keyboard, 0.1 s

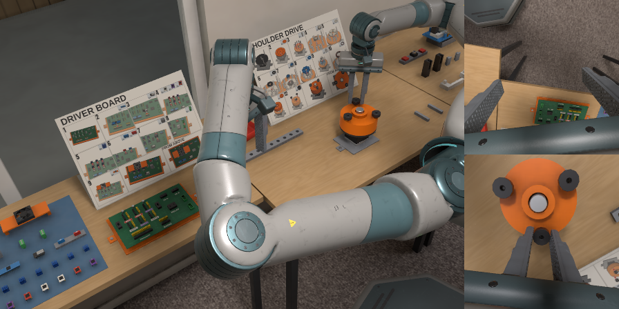R 338 912 1263, 0 100 1, -98 0 20, 27. L -32 689 745, 0 100 0, -63 0 -78, 128. Base. Camera 1046, -5 66 75, 100 8 0

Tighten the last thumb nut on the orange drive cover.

R> x10
